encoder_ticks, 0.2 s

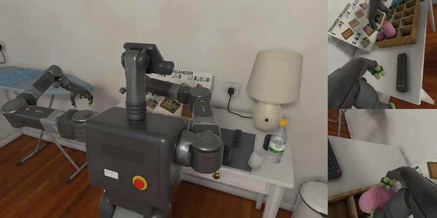R joints 101 -14 -87 69 66 -65 44, 491 262 127, 0 0 -100, 72 70 0, 45, tips 15 15 124, 23 75 125, 6 74 125, -10 43 56, -22 42 51. L joints 97 97 -76 85 122 -84 -60, 376 546 167, 0 0 -100, -64 77 0, 61, tips 15 -9 125, 24 -85 126, 6 -85 126, -10 -40 66, -21 -39 60. Torso joints 183. Camera -473 -321 738, 80 35 -48, 38 -92 -4
3199,1885,1063,2828,2800,1311,2544,45,15,15,124,23,75,125,6,74,125,-10,43,56,-22,42,51,3155,3156,1187,3018,3432,1095,1360,61,15,-9,125,24,-85,126,6,-85,126,-10,-40,66,-21,-39,60,183

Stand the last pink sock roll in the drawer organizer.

3180,1886,1050,2830,2783,1324,2550,30,16,26,123,22,68,124,6,69,124,-10,42,56,-22,42,51,3155,3156,1187,3018,3432,1095,1360,62,15,-8,125,24,-84,126,6,-85,125,-10,-40,66,-21,-40,59,183
